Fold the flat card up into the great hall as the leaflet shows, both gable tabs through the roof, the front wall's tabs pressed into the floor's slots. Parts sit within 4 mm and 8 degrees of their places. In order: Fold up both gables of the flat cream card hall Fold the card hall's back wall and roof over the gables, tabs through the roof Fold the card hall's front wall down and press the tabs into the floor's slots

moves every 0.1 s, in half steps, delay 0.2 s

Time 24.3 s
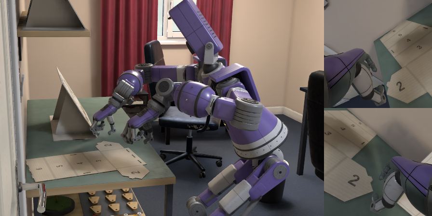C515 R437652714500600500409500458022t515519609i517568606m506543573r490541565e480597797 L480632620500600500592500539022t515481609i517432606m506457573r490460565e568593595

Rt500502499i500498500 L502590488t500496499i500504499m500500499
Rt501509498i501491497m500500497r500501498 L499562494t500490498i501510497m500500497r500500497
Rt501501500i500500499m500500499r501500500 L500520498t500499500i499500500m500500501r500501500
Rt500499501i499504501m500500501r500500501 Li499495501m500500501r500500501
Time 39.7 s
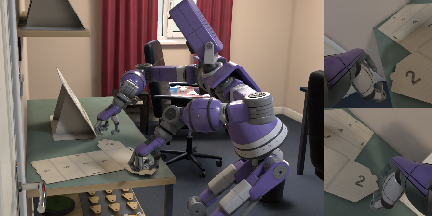C515 R442652712500600500408500460021t517522607i517572608m506543574r490541566e479598796 L486652612500600500591500541018t517476607i517430607m507457574r490460566e579588596

hold
L500500500
R493506505500496500500t500501500i500499500 L509504509500502500500t500499500i500501500
R480520515500486500500t500503499i500497499m500500499r500500499 L527514528
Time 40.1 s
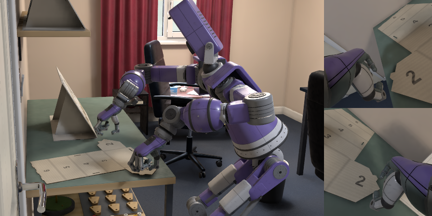C515 R442652712500600500408500460021t517522607i517572608m506543574r490541566e479598796 L486652612500600500591500541018t517476607i517430607m507457574r490460566e579588596

R474528518500482500500t500501500i500499500m500501500r500499500 L532520538
R483526511500488500500t500503499i500498499r500500499 L522522527500496500500
R494520503t500500501i500499500m500500501r500500501 L512520512500492500500
R500514500t500501500r500501500 L505516505502492500500
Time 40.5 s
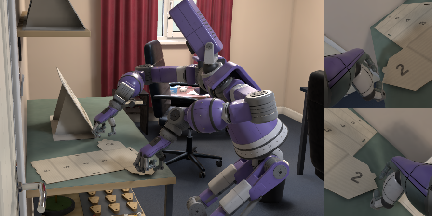C515 R438656714500600500412500452019t517524606i517570607m506544574r490540566e480599799 L491655617500600500592500540017t517476607i517431607m507457574r490460566e580587597

R500510500t500499500i500500501r500500501 L501512504502492500500
R500510500 L500512502500492500500
R500510498 L500510500
L500506500500498500500
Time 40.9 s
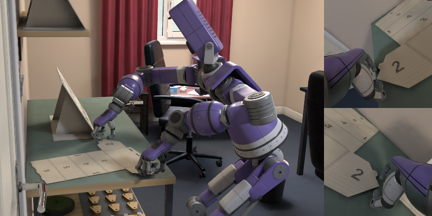C515 R438659714500600500413500451017t517524606i517570608m506544575r490540566e481601799 L492659619500600501589500546017t517476607i517431607m507457574r490460566e579588596

Rr500500499
hold
hold
Rt501505500i501495500 Lt500496500i500505501
R500502498 L500502500
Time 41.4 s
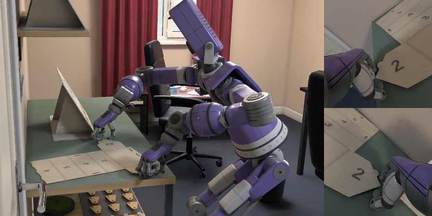C515 R438660714500600500413500451018t517524606i517570608m506544575r490540566e481602799 L492660619500600500588500547017t517476607i517431607m507457574r490460566e578589596

Ri501495500 Lt500496500i500505500
Ri500495500 L500502500i501506500
Rt500501500i500495500 Lt500498500i501506500
Rt500502500i500495500 Lt501498500i501506500
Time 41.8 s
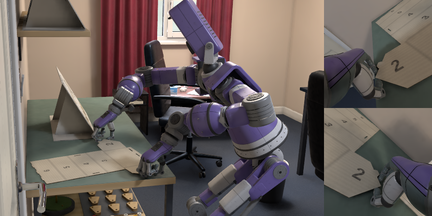C515 R438660714500600500413500451010t517529606i518564608m506544574r490540566e480602798 L492660619500600500588500547010t517471607i518436608m507457574r490460566e578589596

Rt500503500i501495500 Lt500497500i500506500
Ri500499500 Lt500499499i500501499
Rt500501499i500498498m500500499 Li500502498m500500499
Rt501503498i501496497m500500497r500500497 Lt501497498i501503497m500500497r500500497
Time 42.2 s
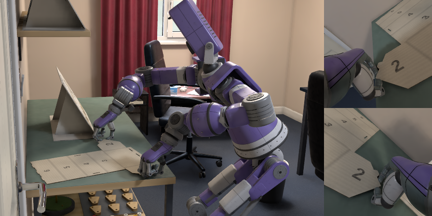C515 R438660714500600500413500451006t517530606i518560609m506543574r490540566e480602798 L492660619500600500588500547005t517469607i518442609m507457574r490460566e578589596

hold
Rt501503499i501496499m500500497r500500497 Lt501497499i501504499m500500497r500500497
Rt500503499i500495498m500500497r500500497 L498498502t501497499i501505499m500500497r500500497
R501490496i501494498m500500497 L497492505i501506498m500500497
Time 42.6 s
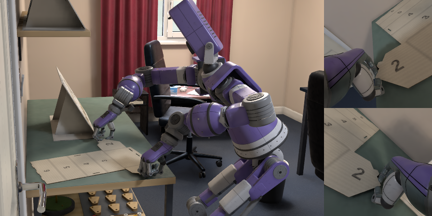C515 R438660714500600500413500451004t518532606i519559607m506543572r490540563e481602799 L492660619500600500588500547003t517468606i519443607m507457572r490460563e578589596

R503480495m500500497r500500497 L497482507m500500497r500500497
R507470491t501504498i501494497m500500497 L497470509t501495498i501507497m500500497r500499497
R508462489m500500497r500501497 L496464513m500500497
R510458484e495476493 L492460515
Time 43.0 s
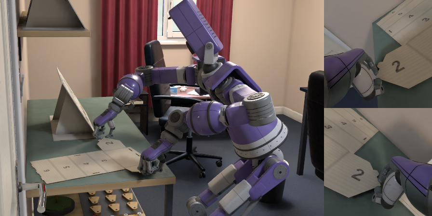C515 R438658714500600500413500451003t517533606i519558608m506544568r490540560e480601799 L492657619500600500588500548002t518467606i519443608m507456568r490460559e579589596

R511462482m500500497r500501498e492472487 L491464518m500500497r500499498
R508476485e495484491 L492478513
hold
Ri501494498m500501499r500501499 Lm500499499r500499499
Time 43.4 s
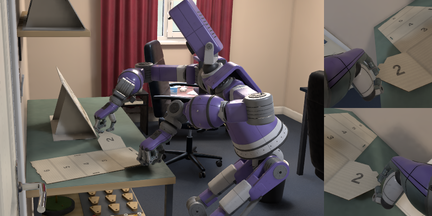C515 R440650712500600500413500451002t517534606i518558608m506544565r490541557e480596798 L491650621499600500588500548001t517466606i519444608m507456565r490458557e578588596

hold
R503500493 L499500506
R508488489 L494488513
R511476480 L491476520
R514472476 L488470524
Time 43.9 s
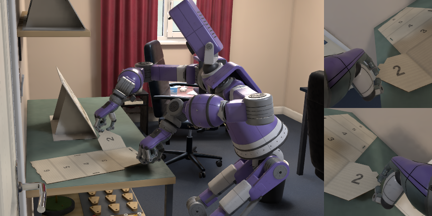C515 R440648711500600500413500451002t517534606i518558608m506545563r490543556e479596797 L491649621500600500588500548001t517466606i519444608m507455563r490457555e578589596

R516472473 L486472526
R516476473 L486478526
R515484478t502501500i501496498m500500501r500500501 L487484522t501498499i500504498m500500501r500500501
R510494484 L492494515m500500502r500501502
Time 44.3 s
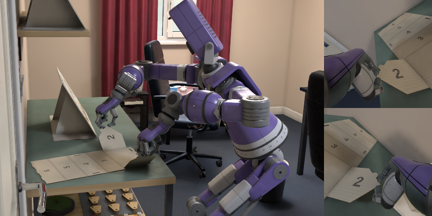C515 R442642708500600500413500451002t517534605i518558608m506545563r490543556e478593794 L488642625499600500588501548001t517466606i519444608m507455563r490457555e574591596

R505502493m500500503r500500502 L499504506
R495518509 L507518491i501504498m500500502r500501502
R487532520 L515532478
R485540522 L516540475
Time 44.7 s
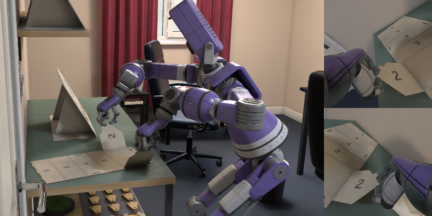C515 R443639705500600500413500451002t517534606i519558608m506544564r490543557e478592792 L487640628499600500588501548001t517466606i519444608m507455564r490458557e571593596

R487542520e507514517 L515540478
R493528509r500499501 L508526487
hold
R502506498
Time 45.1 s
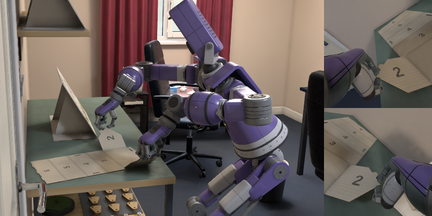C515 R440646710500600500413500451002t517534606i519557608m506545566r490543558e479595796 L490646623499600500588500548001t517466606i519444608m507455565r490458558e578589596

hold
Lt501497499i500504499
Rt500501500i500499500 Lt500499500i500502500
Rt500499500i500501500 Lt500501500i500499500
Rt500498500i500501500 Lt500502500
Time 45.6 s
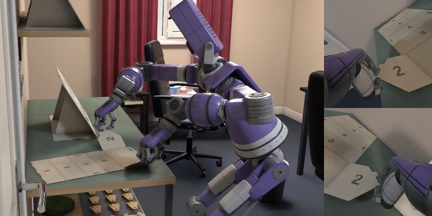C515 R440647711500600500413500451002t517534606i519557607m506545566r490542559e479595797 L491647622499600500588500548001t517466606i519445608m507455565r490458558e578588596

Rt501497500i500502500 Lt500502500i500498499
Rt501497500i500502500 Lt500503500i500497499
Rt500494502i499507500m500500501r500500501 Lt500506501i499492500m500500501r500500501
Rt500489501i498513499m500499505r500499504 Lt500512500i499486500m500501505r500501504
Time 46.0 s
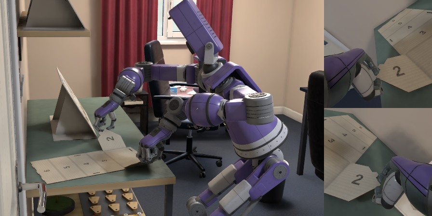C515 R440647711500600500413500451005t516532606i518559608m506545566r490542559e479595797 L490648622499600500588500547003t516468606i518443608m507455565r490458558e578588596

Rt499484499i498515499m500500505r500499505 Lt498514501i498483500m500500506r500501505
Ri499509500m500500505r500499505 Lt498511501i498490500m499500506r500501505
Rt500495499m500500504 Lt500504500
Rt499500500r500500502 Lm500501502r500500502
